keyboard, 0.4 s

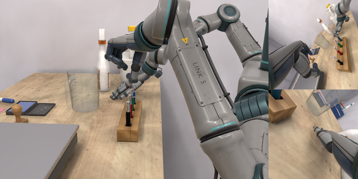R 7 388 1072, 8 98 19, -100 8 4, 25, tips 56 104 74, 27 139 93, 5 149 98, -17 142 93, -40 120 81. L -31 173 669, -32 92 22, 48 36 -80, 15, tips 18 -24 104, 17 -72 105, 6 -36 87, -9 -32 78, -18 -32 70. Camera 381, 0 30 95, 100 0 0

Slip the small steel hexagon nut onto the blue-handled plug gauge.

R> a3 r8 x3 index -1 -2 0 middle 0 1 -1
